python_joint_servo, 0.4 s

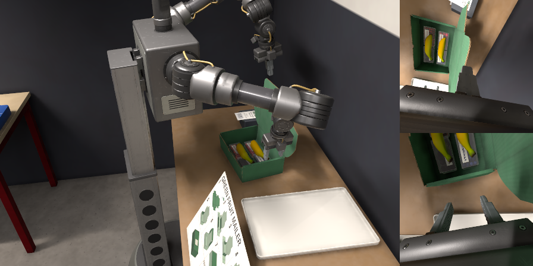R joints 83 41 -114 119 -52 -14 70, 409 -204 946, 0 25 -97, 100 2 0, 56. L joints 116 9 -109 106 -70 12 97, 508 67 1182, 17 1 -99, 99 2 17, 0. Torso joints 881. Base. Camera -151 -1258 1835, 20 81 -55, 96 -27 -5
right.servo_j([1.448, 0.710, -1.992, 2.070, -0.916, -0.243, 1.230])
right.gripper.move(0.056)
left.servo_j([2.033, 0.156, -1.897, 1.856, -1.230, 0.201, 1.702])
left.gripper.move(0.000)
torso.move(0.881)
base.move(0.000, 0.000, 0.000)

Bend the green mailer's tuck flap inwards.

right.servo_j([1.510, 0.874, -1.910, 1.851, -0.847, 0.146, 0.902])
left.servo_j([2.029, 0.128, -1.897, 1.835, -1.228, 0.167, 1.710])
